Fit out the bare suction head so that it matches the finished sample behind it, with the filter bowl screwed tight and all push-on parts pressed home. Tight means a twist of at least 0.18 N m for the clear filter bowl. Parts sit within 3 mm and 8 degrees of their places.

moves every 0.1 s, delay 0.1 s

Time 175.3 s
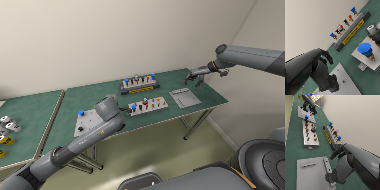C545 R581599378496600502412496548029t517515623i526577625m506544575r487540567e614530283 L453617340486598513518516403020t518479607i526429609m506456575r487460566e402606252 E486545

L468526493493491488500
L480528496494494491500
L490526499496496494500
L497516500
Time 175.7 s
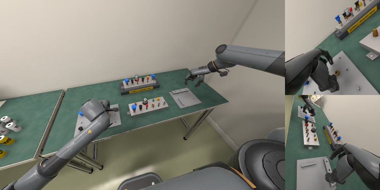C545 R581599378496600502412496548029t517515623i526577625m506544575r487540567e614530283 L444629338500600504529504404020t518479607i526429609m506456575r487460566e400609243 E486545

hold
hold
hold
L501503499t500495500i500505500
L502507499
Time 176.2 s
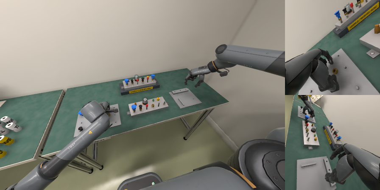C545 R581599378496600502412496548029t517515623i526577625m506544575r487540567e614530283 L444630338500600504529504405020t518479607i526429609m506456575r487460566e400609242 E486545

L501508499i500505500
L500506500i500505500e498498499
L500503500t500499500i500505500
Lt500498500i500505500
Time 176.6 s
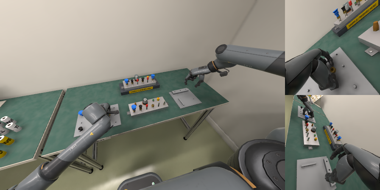C545 R581599378496600502412496548029t517515623i526577625m506544575r487540567e614530283 L444633338500600503530503405012t518474607i526435609m506456575r487460566e400609241 E486545

Lt500497500i500505500
Lt500496500i500505500
Li500505500
L500499500t500501500i500501500
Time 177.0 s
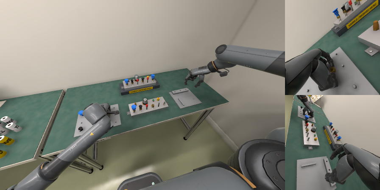C545 R581600378496600502412496548029t517515623i526577625m506544575r487540567e614530283 L444633338500600504529503405007t518471608i525441609m506456575r487460566e400609241 E486545

L500494500t500499499i500502498m500500499r500500499
L500487500t501496498i500504497m500500497r500500497
L502474500500503500500
L505462501500506500500t500495498m500500497r500500497
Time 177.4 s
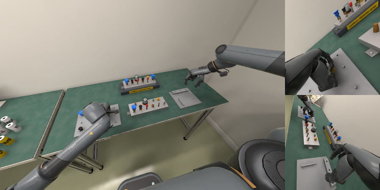C545 R581600377496600502412496548029t517515623i526577625m506544575r487540567e614530283 L445629338500600504529503404006t518471607i525442608m506456573r487460565e400608243 E486545

L514455503500508500500i499505498m500500497r500500497
L525457505500510500500t500497499m500500497
L537469508500511500500t501499500i500503499m500500497r500500497
L547484510500511500500m500500497r500499498e517493535
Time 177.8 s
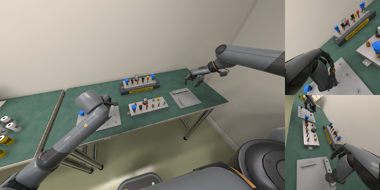C545 R581600378496600502412496548029t517515623i526577625m506544575r487540567e614530283 L452611340500600504516504401005t517470607i525442609m506456569r487460561e403605255 E486545

L553495512500511500500
L555501512500511500500t501498499m500500499r500499500
L556503512500511500500t501497499
L556503512500511499500i500504498r500499500
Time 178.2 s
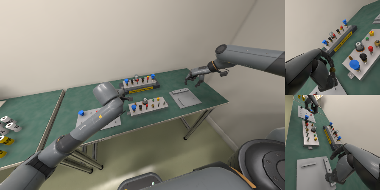C545 R581599377496600502412496548029t517515623i526577625m506544575r487540567e614530283 L475610344500600503500503400005t517470607i525442609m506456567r487459560e413603269 E486545

L556504512500511499500t501496499m500499499r500499499
L555505511500510499500i500505498m500499498r500499498
L554504509501510499500r500499498e529490521
L554503508501511499500m500500498r500500498e523483523
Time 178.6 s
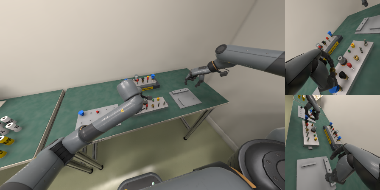C545 R581599377496600502412496548029t517515623i526577625m506544575r487540567e614530283 L499611349501600503485503401005t517470607i525442609m506455566r487458559e427600279 E486545

L553503509501511499500m500500498r500500498e518472527
L551504511500511499500e520470526
L549504512500510499500e527477519
L545506510500509499500
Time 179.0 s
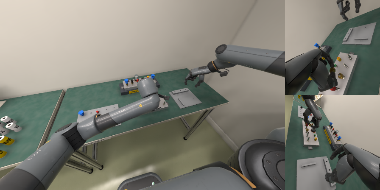C545 R581599378496600502412496548029t517515623i526577625m506544575r487540567e614530283 L522613354501600503469503405005t517470608i525442609m506455564r486458556e437588289 E486545

L534509507501507499500
L521512504
L509509501
Li500504498
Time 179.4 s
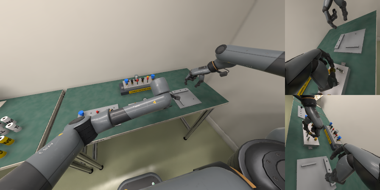C545 R581600377496600502412496548029t517515623i526577625m506544575r487540567e614530283 L535617356501600503461503408005t517470608i525442609m506455564r486458556e445587291 E486545

Lt501498499i500502499m500500501r500500501
Lm500500503r500501503
L500500500m500501504
L502501501502500502500r500501503
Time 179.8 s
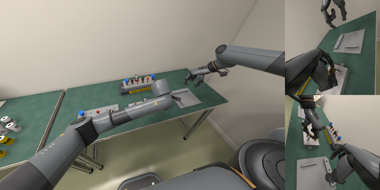C545 R581600378496600502412496548029t517515623i526577625m506544575r487540567e614530283 L535617356502600503461504408006t517471608i525442609m506455565r487458558e445587290 E486545

L505502501503500504500
L506502500504500504500
L504503500503500503500
L502504500502500502500
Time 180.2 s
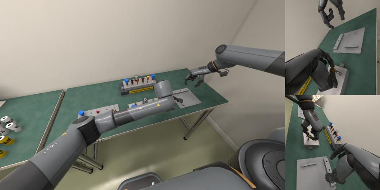C545 R581600377496600502412496548029t517515623i526577625m506544575r487540567e614530283 L536618357497600508461506408005t518471607i525442609m506456568r487459560e447586291 E486545

L500505500
hold
hold
L500500500
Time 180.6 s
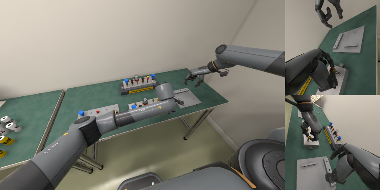C545 R581600378496600502412496548029t517515623i526577625m506544575r487540567e614530283 L537620357496600509461506408005t518470607i525442609m506456568r487459560e448587291 E486545

hold
L500501500t500499500i500502499m500500501r500500501
L500505500i500501500r500500501
L500509499t500501500i500499500m500500499r500500499
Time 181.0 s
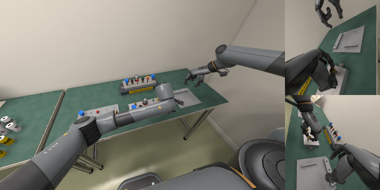C545 R581600378496600502412496548029t517515623i526577625m506544575r487540567e614530283 L537620357496600509461506408005t517471608i525442609m506456568r487459561e448587290 E486545

L500509499t500501500i500498500m500500499r500500499
L500507499t500502500i500498500
Lt500503500i500497500
L500500500t500506500i500493500m500500501r500500501
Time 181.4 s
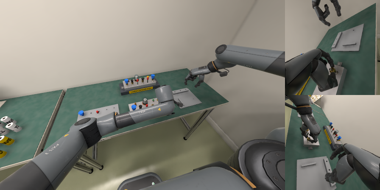C545 R581600377496600502412496548029t517515623i526577625m506544575r487540567e614530283 L537624356496600509461506408008t517472608i525440610m506456567r487459560e448588290 E486545

Li501492499m500500504r500501504
Lt500502500m500500506r500501505
Lr500501505
Li500499500m500500504
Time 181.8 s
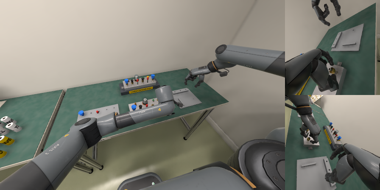C545 R581600377496600502412496548029t517515623i526577625m506544575r487540567e614530283 L537624357496600509461506408017t517477608i526432609m506457572r487460564e448588290 E486545

L499497500r500500502
L499485500
L500473500
L501469499e500487507
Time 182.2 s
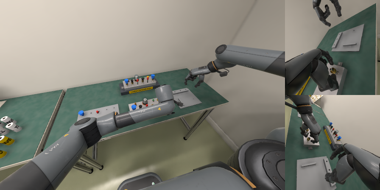C545 R581600377496600502412496548029t517515623i526577625m506544575r487540567e614530283 L537619357496600509461506408016t517477608i526431609m506457575r487460566e448586291 E486545

L501474499
L500484500
hold
L500499500
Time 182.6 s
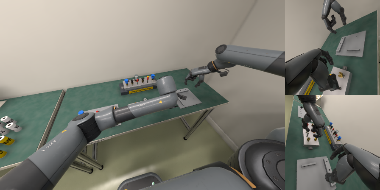C545 R581600378496600502412496548029t517515623i526577625m506544575r487540567e614530283 L537610357496600509461506408016t517477608i526431609m506457575r487460566e448583293 E486545

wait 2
Lt500502504i500496506
Lt499511512i501485514
Lt499525515i502472515
Lt500528511i502472509
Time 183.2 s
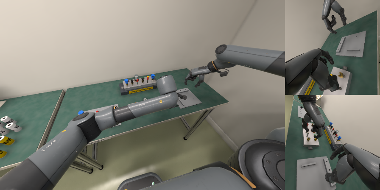C545 R581600378496600502412496548029t517515623i526577625m506544575r487540567e614530283 L537610357496600509461506408034t516487619i527416622m506457575r487460566e448583293 E486545

Lt501525503i502479501
Li501490499
hold
Lt500504499
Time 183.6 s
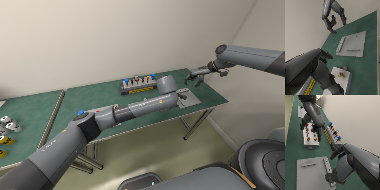C545 R581600378496600502412496548029t517515623i526577625m506544575r487540567e614530283 L537610357496600509461506408069t517511622i529394624m506457575r487460566e448583293 E486545

Lt500502500
hold
hold
L490488499499503500500t500488502i500505501
L477478498499506500500t500487502i499510501e476495503
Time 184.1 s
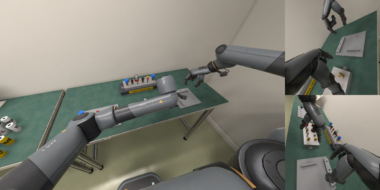C545 R581600377496600502412496548029t517515623i526577625m506544575r487540567e614530283 L535609356496600508460506409069t517512622i529396624m506457575r487460566e446583293 E486545

L462483497499508499500t500486501i499511501e459496500
L451495496499510499500i499512500e449502493
L445504494499511500500i499512500e446508486
L445507492498511500500i499512500e448510480
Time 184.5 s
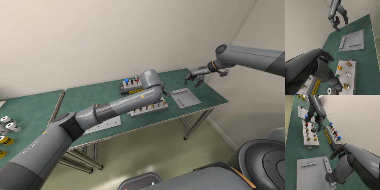C545 R581599377496600502412496548029t517515623i526577625m506544575r487540567e614530283 L517605355498600508447506415046t517496626i527411625m506457575r487460566e427583290 E486545

L445508492498511500500t500498498i499512500e450507477
L445508494498511499500t500493500i499512500e453503474
L444509495498511499500t500488500i499512500
L445509496498510500500t499489500i499505500
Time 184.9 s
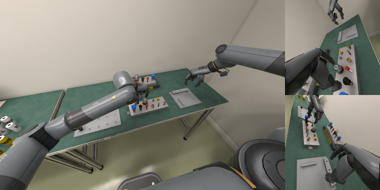C545 R581600378496600502412496548029t517515623i526577625m506544575r487540567e614530283 L493608352500600507434505425033t517491624i526426625m506457575r487460566e406586279 E486545

L446508496498510500500t500491500i500504500
L446507495499511500500t500492500i500502500
L446507494499511500500t500502500
L446507493498510499500t500496499i499509498m500500499r500500499
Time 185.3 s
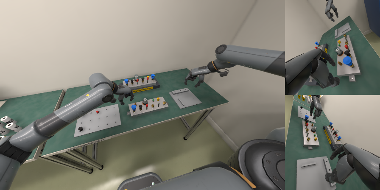C545 R581600377496600502412496548029t517515623i526577625m506544575r487540567e614530283 L470612349501600505423504436022t517482624i526430625m506457575r487460566e392583267 E486545

L446507494498510499500t500499500i500501500m500500501r500500501
L446507494498511500500t500495500i500499500
L446507494498511500500t500497500i500499500m500500501r500500501
L446507494498510500500t500490498i499508498m500500498r500500498
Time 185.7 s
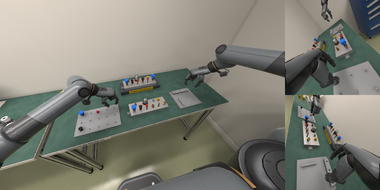C545 R581600378496600502412496548029t517515623i526577625m506544575r487540567e614530283 L447615346503600503414504449019t517479624i525432625m506457575r487460567e384579256 E486545

L447509494499510500500t500498500i500499500m500499500r500500499
L452512494499510500500
L466518495499508500500m500500501r500500501
L482520498499505500500
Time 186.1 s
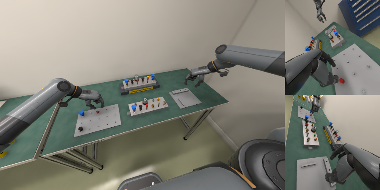C545 R581600378496600502412496548029t517515623i526577625m506544575r487540567e614530283 L427620344504600501408504461017t517477623i525431625m506456575r487460566e381578251 E486545

L493514499
hold
hold
hold
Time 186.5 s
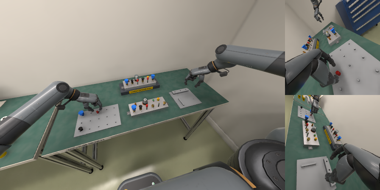C545 R581600377496600502412496548029t517515623i526577625m506544575r487540567e614530283 L425624344504600501407504463017t517477624i526431625m506456575r487460567e381579251 E486545

hold
L500506500t500496500i500502500
L499512500t500494500i500504500
L499513500
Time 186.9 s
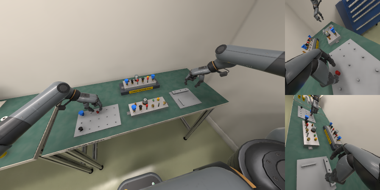C545 R581600378496600502412496548029t517515623i526577625m506544575r487540567e614530283 L425626344504600501407504463014t517474624i525432625m506456575r487460567e381580251 E486545

L499510500t500495500i500504500
Lt500496500i500504500
Lt500496500i500504500
L500500500t500496500i500504500
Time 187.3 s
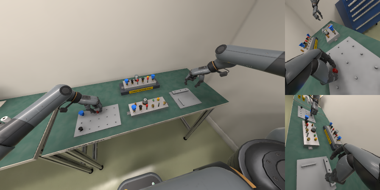C545 R581600378496600502412496548029t517515623i526577625m506544575r487540567e614530283 L425629344504600501407504463006t517469624i525437625m506456575r487460567e382581251 E486545

L500499500t500496500i500504500
L499495500t500496500i500504500
L502489501t500499500i500501500
L516485502500497500500t501496498i500504498m500500499r500500499
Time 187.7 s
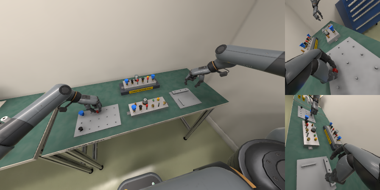C545 R581600377496600502412496548029t517515623i526577625m506544575r487540567e614530283 L425627344504600501407504463002t517466624i525440625m506456575r487460567e382580251 E486545

L533485503500494500500t501492497i500507497m500500497r500500497
L545486503500492500500t501491497i499508497
L551487505500490500500m500500497r500500497e506501513
L552488505500489500500m500500497r500500497e508502516
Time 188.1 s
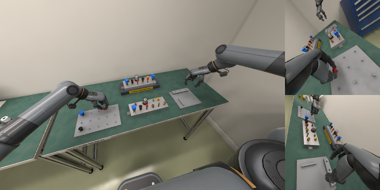C545 R581600378496600502412496548029t517515623i526577625m506544575r487540567e614530283 L443620346503600501412503452000t516465623i525441624m506456572r487460564e383580255 E486545

L552488505500489500500m500500497r500500497e511504518
L553488505501489500500m500500497r500500497
L554487506501490499500
L554488505500490499500m500500497r500500497
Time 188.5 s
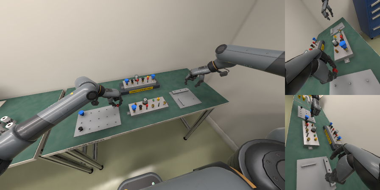C545 R581599378496600502412496548029t517515623i526577625m506544575r487540567e614530283 L465615348503600501421503439000t516465623i525441624m506456569r487460560e390582264 E486545

L554489504500489500500
L553489504501489500500
L553488504501489500500m500500497r500499499
L552487503500489500500
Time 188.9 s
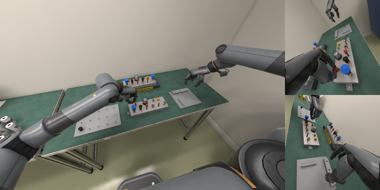C545 R581599378496600502412496548029t517515623i526577625m506544575r487540567e614530283 L488610350503600502432503427000t516465623i525441624m506456566r487460558e403585276 E486545

L552487503500489500500
L553489504501489500500t502493498m500499499r500499499
L554492505501489500500
L548501504501490500500
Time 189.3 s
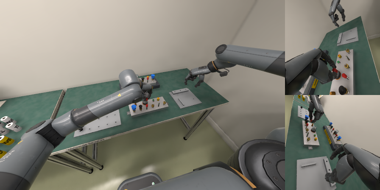C545 R581599378496600502412496548029t517515623i526577625m506544575r487540567e614530283 L511606352502600502445503417001t516465623i525441624m506455564r487458557e421584288 E486545

L541510502501491499500
L529516501500494499500
L517516501500497500500
L507510501
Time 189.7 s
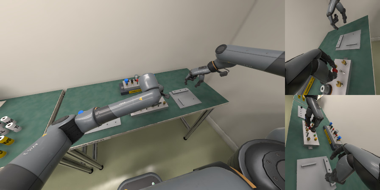C545 R581599378496600502412496548029t517515623i526577625m506544575r487540567e614530283 L525611353502600502453503412001t516465623i525441624m506455564r487458557e433585290 E486545

hold
hold
hold
hold
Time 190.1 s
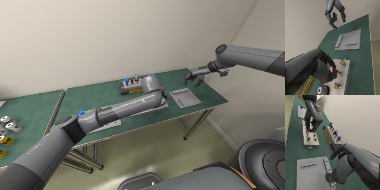C545 R581599378496600502412496548029t517515623i526577625m506544575r487540567e614530283 L525612353502600503453503412001t516465623i525441624m506455564r487458557e433586290 E486545

L500501500
L501503501
L501505500
L501505500
L501506500
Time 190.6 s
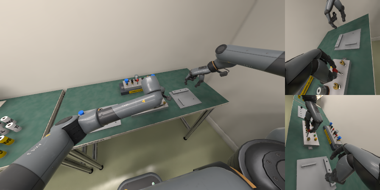C545 R581599377496600502412496548029t517515623i526577625m506544575r487540567e614530283 L525613353502600503453503412001t516465623i525441624m506455564r487458557e433586290 E486545

L501506500
L500506500
L500503500
Lt503493498r500499499
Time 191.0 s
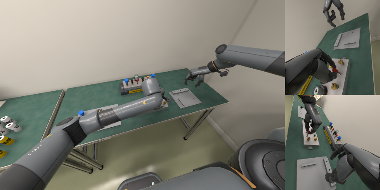C545 R581599378496600502412496548029t517515623i526577625m506544575r487540567e614530283 L526616353502600502453503412001t516465623i525441624m506455564r487458557e434587290 E486545

hold
hold
L500500500t502490497i499510496r500500501
L500502500t503484494i499516493
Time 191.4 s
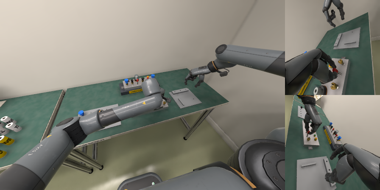C545 R581599378496600502412496548029t517515623i526577625m506544575r487540567e614530283 L526616353502600503453503412001t518465623i525441624m506455564r486457556e434587290 E486545

L500505499t503482494i499517493
L500506499
L499507500
L499509500r500500499
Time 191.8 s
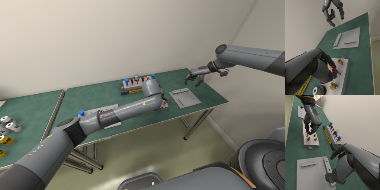C545 R581599378496600502412496548029t517515623i526577625m506544575r487540567e614530283 L526617353503600503453504412000t516464623i525441624m506455564r486457557e434588289 E486545

L499509500
L499506500
L500499500
L500498500
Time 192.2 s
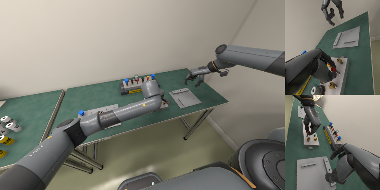C545 R581599378496600502412496548029t517515623i526577625m506544575r487540567e614530283 L526618353502600503453504412000t516463623i525442624m506455564r486457556e434588289 E486545

L500498500
hold
hold
hold
